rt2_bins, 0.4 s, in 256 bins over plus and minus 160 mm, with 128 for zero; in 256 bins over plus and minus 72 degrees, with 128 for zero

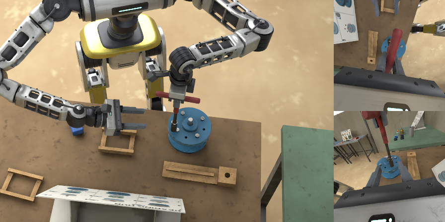R 383 -32 986, 16 96 -22, 99 -16 0, 46. L 401 78 1077, 0 0 -100, -89 45 0, 17. Base. Camera 1249 -288 2466, -50 20 -84, 28 96 6

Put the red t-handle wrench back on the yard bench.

0 134 109 141 144 126 133 115 128 111 129 128 128 100 254 128 128 128
